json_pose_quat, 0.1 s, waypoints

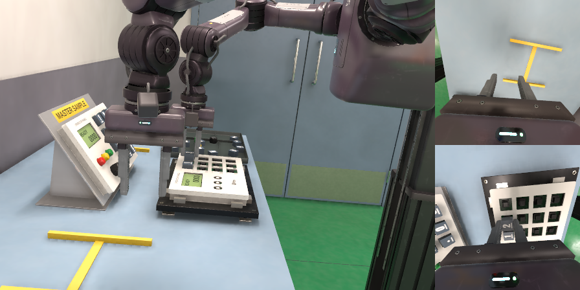R 468 -28 86, 0 1 -100, -98 -17 0, 25. L 445 383 150, 0 0 -100, 97 26 0, 46. Base. Camera 263 893 378, 14 -95 -27, -98 -17 9
{"right": {"position": [0.468, -0.028, 0.086], "rotation": [0.002, -0.766, 0.643, 0.003], "gripper": 0.025}, "left": {"position": [0.445, 0.383, 0.150], "rotation": [0.000, -0.608, -0.794, 0.000], "gripper": 0.046}, "base": [0.000, 0.000, 0.000]}

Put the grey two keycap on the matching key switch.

{"right": {"position": [0.469, -0.027, 0.084], "rotation": [-0.001, -0.769, 0.640, 0.003], "gripper": 0.000}}
